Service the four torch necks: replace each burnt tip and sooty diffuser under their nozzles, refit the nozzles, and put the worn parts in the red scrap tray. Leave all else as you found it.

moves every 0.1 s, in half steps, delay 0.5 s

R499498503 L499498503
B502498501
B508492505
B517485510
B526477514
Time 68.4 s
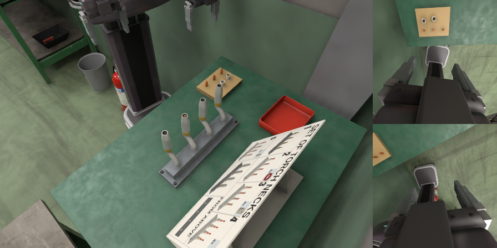C553 R434607413500600500417500445094e408506461 L507620447500600499417500444094e490513494

B534470518
B540465522
B545461525
B549457527
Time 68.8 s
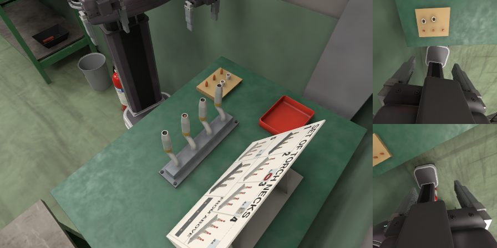C553 R434607412500600499417500444094e408506459 L507619446500600499418499443094e490513493

B551455529
B552454530
B551455529
B548458527
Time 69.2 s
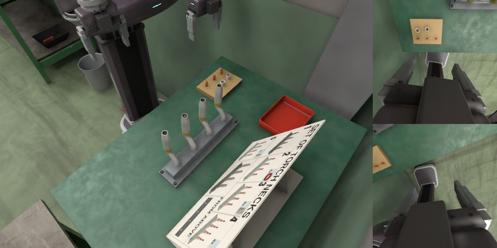C553 R438607392500600500420500439094e409506441 L508619430500600499421500439094e489513478

B544461524
B539466521
B532472518
B525478514
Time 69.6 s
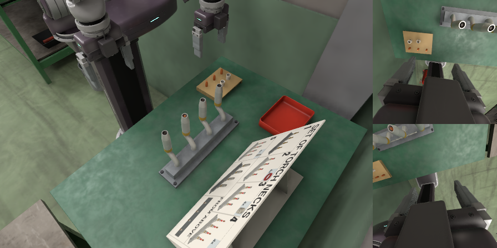C553 R445607365500600500426500433094e412506412 L512620409500600499426500432094e488513456

B516485509
hold
hold
hold
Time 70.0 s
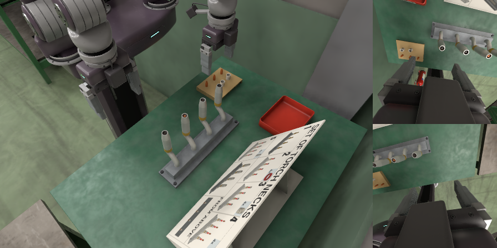C553 R453608342500600500430500428094e416506386 L516620391500600500431500428094e490513436

hold
hold
hold
hold
